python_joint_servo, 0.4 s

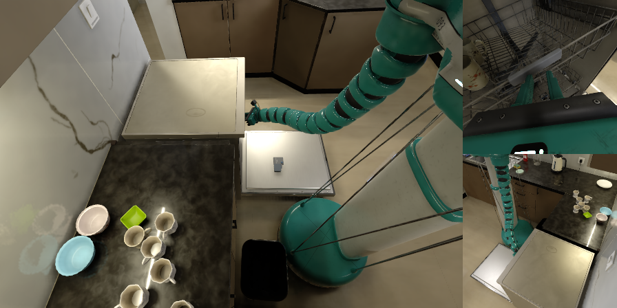R joints 67 6 -4 11 75 -10 78, 529 -590 648, 80 -37 -47, -42 -91 0, 26. Torso joints 739. Camera 494 342 1668, 7 -54 -84, -100 -3 -6
arm.servo_j([1.168, 0.097, -0.069, 0.188, 1.314, -0.181, 1.363])
arm.gripper.move(0.026)
torso.move(0.739)

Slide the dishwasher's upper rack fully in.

arm.servo_j([1.173, 0.115, -0.095, 0.164, 1.340, -0.164, 1.301])
